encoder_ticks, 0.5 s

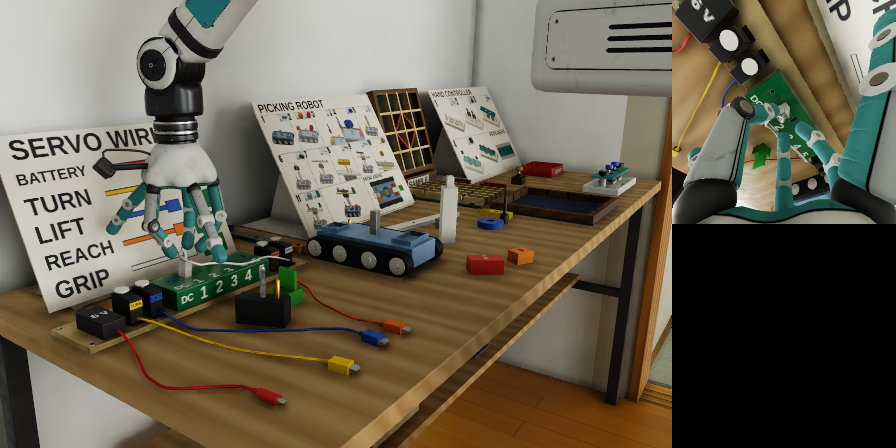R joints -26 70 63 0 47 101, 659 296 87, 0 -1 -100, 27 -96 0, 30, tips 0 -23 147, 113 -36 129, 14 18 147, -14 18 146, -111 -36 131. Torso joints 799. Base. Camera -129 661 342, 75 -61 -26, -64 -77 0
1749,2846,2765,2046,2582,3192,30,0,-23,147,113,-36,129,14,18,147,-14,18,146,-111,-36,131,799,0,0,2048

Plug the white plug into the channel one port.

1748,2877,2747,2045,2569,3192,30,0,-22,147,113,-36,129,14,18,147,-14,18,146,-113,-37,129,799,0,0,2048
